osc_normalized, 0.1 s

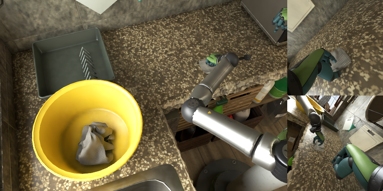R 461 -340 226, 19 18 -97, 68 69 26, 0, tips 22 44 81, 17 47 124, 6 43 74, -10 41 67, -22 39 60. L 560 -91 23, 1 0 -100, -90 43 -1, 20, tips 15 -23 124, 15 -71 126, 7 -44 73, -10 -40 65, -22 -40 57. Camera 148 696 1073, 42 -31 -86, -61 -79 -1

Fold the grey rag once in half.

[0.000, 0.000, 0.000, 0.000, 0.000, 0.000, 1.00, 0.000, 0.000, 0.000, 0.000, 0.000, 0.000, 0.000, 0.000, 0.000, 0.000, 0.000, 0.000, 0.000, 0.000, 0.000, 0.000, 0.000, 0.044, 0.000, 0.000, 0.000, 0.60, 0.000, 0.000, 0.000, 0.000, 0.000, 0.000, 0.000, 0.000, 0.000, 0.000, 0.000, 0.000, 0.000, 0.000, 0.000]
